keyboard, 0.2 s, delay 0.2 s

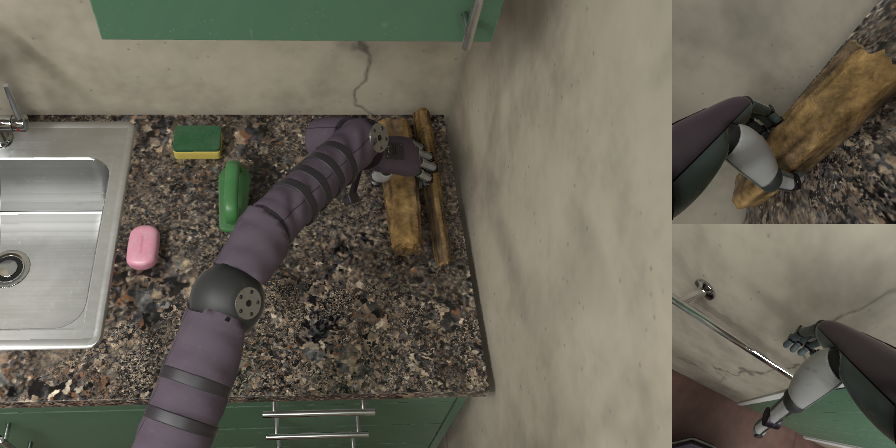R 217 834 1, 0 100 0, 100 0 4, 114, tips 15 -24 137, 21 109 141, 4 109 141, -13 110 136, -28 111 118. L 170 1075 804, 13 94 31, -99 15 -4, 62, tips 15 -6 140, 22 -82 140, 4 -83 141, -12 -85 137, -27 -81 121. Camera 1102, 4 84 55, 100 -4 0

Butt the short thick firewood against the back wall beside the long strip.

L> a1 w14 i1 x15 little 0 -1 0
